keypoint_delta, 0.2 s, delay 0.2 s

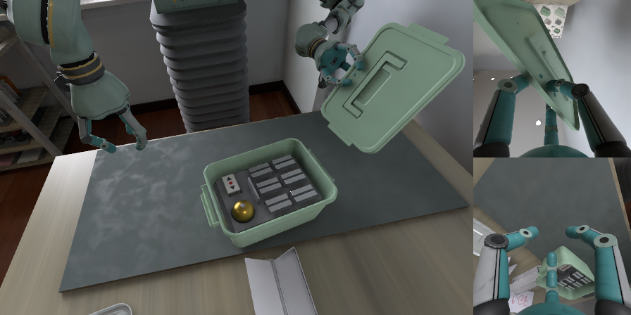R -256 338 346, 0 100 0, 83 0 56, 49, tips 0 -33 146, 28 16 146, -29 16 146. L 278 342 539, 33 -3 -94, 81 53 26, 18, tips 0 -2 142, 20 -14 147, -20 -14 147. Base. Camera 554, -5 76 64, 100 7 0

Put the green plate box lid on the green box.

R500500500496499498504499503t500501500i500500500m500500500 L491495488499508500504487502t500479482i494518494m505518494 B500500500
